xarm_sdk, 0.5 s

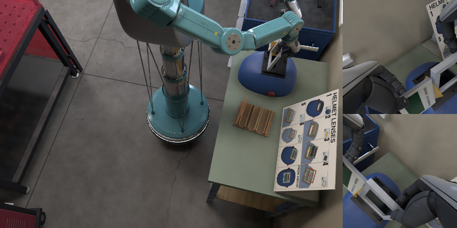R 495 -19 1117, -42 4 -91, 91 4 -42, 0, tips 16 40 123, 21 52 125, 5 52 125. L 503 138 1098, -32 -29 -90, -95 9 30, 2, tips 15 -37 124, 20 -54 125, 5 -54 125. Base. Camera 281 -877 2244, -15 38 -91, 97 24 -6
right.set_servo_cartesian([495.4, -19.4, 1117.0, -155.3, -2.9, 91.4])
right.set_gripper_position(0)
right.move_thumb(15.5, 39.7, 123.1)
right.move_index(21.0, 52.4, 124.6)
right.move_middle(4.5, 52.1, 124.7)
left.set_servo_cartesian([502.7, 138.1, 1098.0, 161.4, -17.8, -89.8])
left.set_gripper_position(21)
left.move_thumb(14.6, -36.7, 124.4)
left.move_index(20.3, -54.3, 124.7)
left.move_middle(4.5, -53.9, 124.5)
base.move(0.0, 0.0, 0.0)

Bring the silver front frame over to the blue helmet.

right.set_servo_cartesian([493.9, -18.3, 1122.4, -155.3, -3.0, 91.4])
right.move_thumb(20.1, 74.8, 103.1)
right.move_index(18.8, 27.5, 110.6)
right.move_middle(4.9, 42.2, 119.9)
left.set_servo_cartesian([499.9, 137.3, 1104.3, 161.4, -17.9, -89.8])
left.set_gripper_position(0)
left.move_thumb(21.1, -75.7, 103.3)
left.move_index(19.4, -29.4, 110.8)
left.move_middle(4.8, -41.2, 117.3)
base.move(-0.1, -0.2, 0.0)
